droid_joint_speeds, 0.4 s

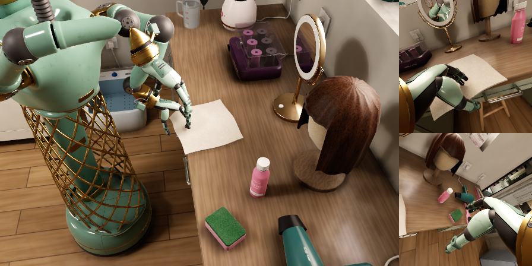R joints 137 0 63 68 110 70 -118, 467 15 295, 0 0 -100, 100 0 0, 81, tips 13 -10 103, 18 89 104, 3 90 105. L joints 108 -1 25 134 42 83 37, 363 143 22, 46 -21 -87, -53 -84 -8, 53, tips 13 -6 105, 18 -73 105, 2 -70 105. Torso joints 638. Camera 893 -435 866, -41 53 -74, 80 60 -1

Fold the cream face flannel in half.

[0.00, 0.00, 0.00, 0.00, 0.00, 0.00, 0.00, 0.00, 0.000, 0.000, 0.000, 0.000, 0.000, 0.000, 0.000, 0.000, 0.000, -0.48, -0.52, -0.07, -0.40, 0.41, 0.64, 0.04, 0.33, 0.000, 0.000, 0.000, 0.000, 0.000, 0.000, 0.003, -0.006, 0.000, 0.000]
